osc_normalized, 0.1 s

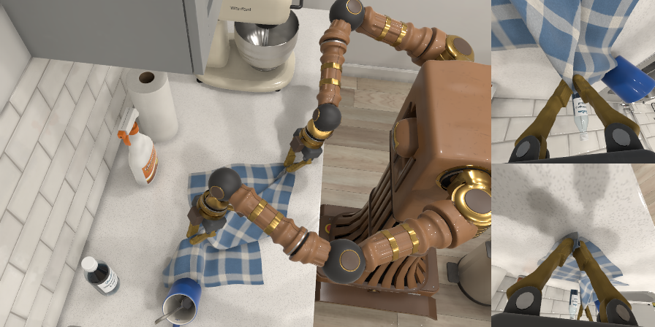R 444 64 24, 35 19 -92, -49 87 0, 2. L 663 346 101, 35 27 -90, -60 80 0, 2. Camera 487 723 1118, 7 -51 -86, -99 -14 0

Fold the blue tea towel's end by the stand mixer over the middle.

[-0.002, -0.014, 0.000, 0.006, 0.002, -0.010, 0.91, -0.001, -0.016, -0.018, -0.002, 0.006, 0.004, 0.91]
